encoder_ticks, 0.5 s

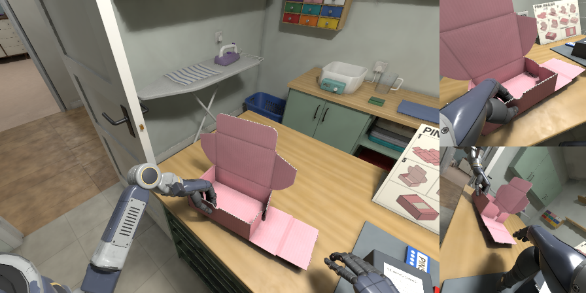R joints 7 -30 31 130 72 -71 -65, 327 -213 937, 39 23 -89, 77 45 45, 96, tips 15 -13 123, 21 104 125, 4 106 125, -12 107 121, -28 104 102. L joints 51 24 -48 97 58 -84 -12, 461 137 921, -19 -43 -88, -88 48 -4, 0, tips 14 -43 123, 17 -55 125, 5 -53 125, -12 -52 120, -26 -49 107. Torso joints 617. Base. Head 14 40. Camera 114 21 1488, 74 18 -65, 24 -97 0
2131,1701,2403,3522,2868,1238,1307,96,15,-13,123,21,104,125,4,106,125,-12,107,121,-28,104,102,2632,2322,1506,3153,2708,1088,1910,0,14,-43,123,17,-55,125,5,-53,125,-12,-52,120,-26,-49,107,617,0,0,2048,2207,2506

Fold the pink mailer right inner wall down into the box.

2131,1700,2402,3522,2869,1239,1306,96,15,-12,123,21,106,124,4,106,125,-12,107,121,-28,104,102,2629,2352,1548,3087,2813,1068,1903,0,15,-71,109,20,-37,118,4,-44,121,-11,-52,120,-26,-49,107,617,0,0,2048,2207,2506
